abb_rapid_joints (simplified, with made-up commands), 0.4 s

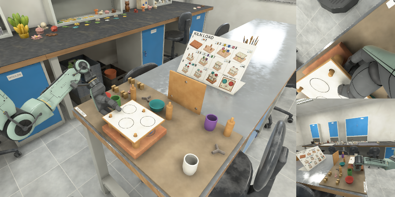R joints -24 6 99 -46 -104 -98, 516 -32 96, 33 -93 -15, -5 14 -99, 19, tips 19 37 149, 31 75 150, 9 75 150, -13 48 76. Torso joints 753. Base. Camera 215 -606 645, 51 62 -60, 77 -64 0
MoveAbsJ [-24.0,6.1,98.5,-46.0,-103.5,-97.5], v10, fine, tool0;
g_MoveTo 19.4;
Set_thumb [19.0,36.7,148.7];
Set_index [31.4,75.0,149.6];
Set_middle [8.5,75.3,149.7];
Set_ring [-13.3,48.4,76.2];
Set_torso [752.6];
Set_base [0.0,0.0,0.0];

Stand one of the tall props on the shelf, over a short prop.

MoveAbsJ [-25.2,6.2,98.4,-46.1,-104.3,-96.7], v20, fine, tool0;
g_MoveTo 18.8;
Set_thumb [19.2,36.7,148.4];
Set_index [30.4,75.1,149.6];
Set_middle [8.4,75.1,149.7];
Set_ring [-13.3,48.6,79.2];
Set_base [0.1,0.0,0.0];
